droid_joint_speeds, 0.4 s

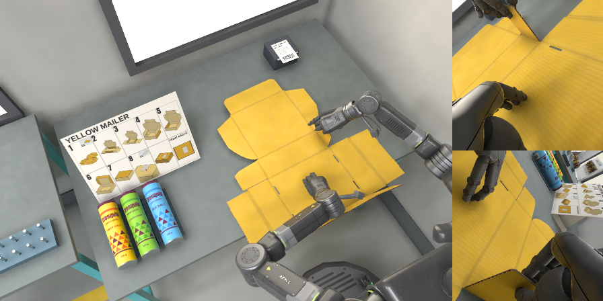R joints 59 25 -43 65 80 -70 -75, 616 -132 876, 33 5 -94, 1 100 5, 0, tips 14 29 123, 20 41 122, 3 43 123, -12 47 122, -28 88 110. L joints 57 24 -83 109 23 -74 72, 427 -15 797, -1 -8 -100, -96 27 -1, 96, tips 15 12 123, 21 -106 124, 4 -108 124, -13 -107 122, -28 -104 102. Torso joints 287. Base. Camera 95 471 2112, 44 -17 -88, -43 -90 -4

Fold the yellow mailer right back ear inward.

[-0.21, 0.23, -0.02, 0.60, -0.03, -0.18, 0.57, 1.00, 0.005, 0.000, 0.000, -0.002, -0.001, -0.003, 0.000, -0.002, -0.002, 0.000, 0.000, 0.000, 0.000, 0.000, 0.000, 0.00, 0.00, 0.00, 0.00, 0.00, 0.00, 0.00, 0.00, 0.000, 0.000, 0.000, 0.000, 0.000, 0.000, -0.002, 0.002, 0.003, 0.000, 0.000, 0.000, 0.000, 0.000, 0.000, 0.000, 0.000, 0.000, 0.000]
